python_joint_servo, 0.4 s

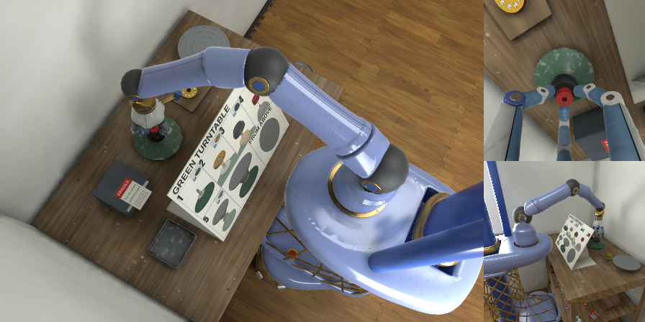R joints 3 60 23 69 -24 56 -97, 639 93 93, 0 0 -100, -50 87 0, 34, tips 0 -25 146, 22 13 146, -21 12 146. Torso joints 556. Base. Camera 228 406 1231, 12 -29 -95, -88 -48 4
arm.servo_j([0.059, 1.042, 0.400, 1.200, -0.416, 0.978, -1.699])
arm.gripper.move(0.034)
arm.move_thumb(0.000, -0.025, 0.146)
arm.move_index(0.022, 0.013, 0.146)
arm.move_middle(-0.021, 0.012, 0.146)
torso.move(0.556)
base.move(0.000, 0.000, 0.000)

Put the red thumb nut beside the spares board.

arm.servo_j([-0.036, 1.017, 0.222, 1.198, -0.231, 0.949, -0.960])
arm.gripper.move(0.035)
arm.move_middle(-0.022, 0.013, 0.147)
